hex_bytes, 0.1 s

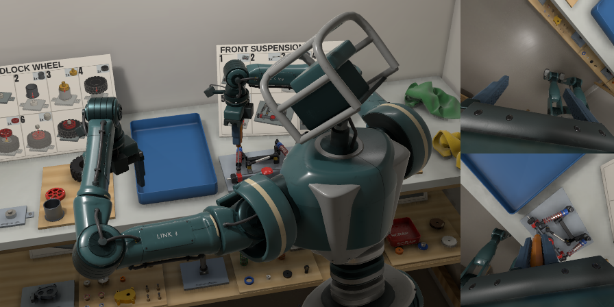R -15 1051 1556, 0 100 0, 24 0 97, 20. L -283 905 1138, 0 100 0, 79 0 62, 110. Base. Camera 1213, -2 58 81, 100 3 0

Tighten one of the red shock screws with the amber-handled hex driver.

8017FF8047FF7FFA6ADD2800800800800800800000800800800
